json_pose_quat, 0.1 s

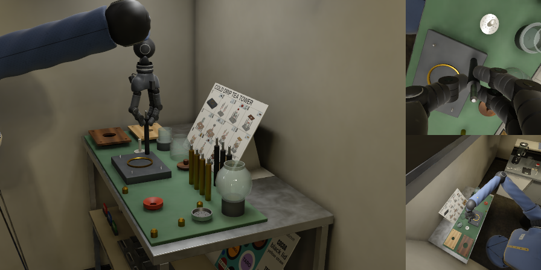R 689 29 175, -1 0 -100, 87 49 0, 4, tips 0 -18 176, 15 9 177, -15 9 178. Base. Camera 482 -1605 643, 24 92 -31, 97 -25 1
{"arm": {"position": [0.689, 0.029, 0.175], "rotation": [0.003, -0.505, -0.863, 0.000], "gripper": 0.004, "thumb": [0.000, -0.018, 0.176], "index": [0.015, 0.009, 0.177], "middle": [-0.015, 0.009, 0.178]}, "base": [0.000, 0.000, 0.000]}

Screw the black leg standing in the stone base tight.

{"arm": {"rotation": [0.004, -0.512, -0.859, 0.000], "gripper": 0.000, "thumb": [0.000, -0.014, 0.174], "index": [0.015, 0.006, 0.176], "middle": [-0.015, 0.005, 0.176]}}
